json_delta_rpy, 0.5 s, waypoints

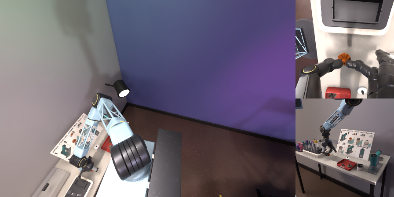R 507 17 52, 0 0 -100, 100 -7 0, 6, tips 0 -17 157, 30 99 175, 0 12 159, -30 100 175. Camera -43 125 1234, 15 -67 -73, -98 -21 0

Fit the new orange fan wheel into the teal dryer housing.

{"arm": {"position": {"x": -2.7, "y": -76.1, "z": 39.6}, "grip": 0.00, "thumb": {"thumb_x": 0.0, "thumb_y": 11.4, "thumb_z": -6.8}, "index": {"index_x": 0.0, "index_y": -2.0, "index_z": 0.9}, "middle": {"middle_x": 0.0, "middle_y": -19.4, "middle_z": -12.3}, "ring": {"ring_x": 0.0, "ring_y": 8.2, "ring_z": -4.7}}}
